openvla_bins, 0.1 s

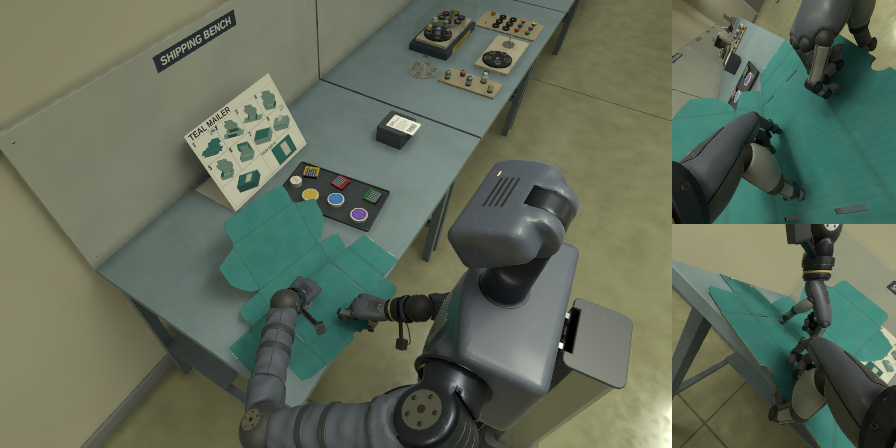R 48 286 1266, -35 52 78, -90 -41 -13, 28, tips 16 17 107, 16 76 107, 6 44 74, -10 40 66, -21 39 60. L -89 232 1281, -21 49 85, -59 63 -51, 62, tips 13 6 124, 13 -99 125, 6 -44 74, -10 -40 66, -21 -39 60. Base. Camera 1152, -1 -63 -77

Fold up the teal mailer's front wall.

128 125 125 126 132 125 73 128 128 128 128 128 128 128 128 128 128 128 128 128 128 128 128 128 128 128 128 128 124 128 128 128 128 128 128 128 128 128 128 128 128 128 128 128 128 128 128
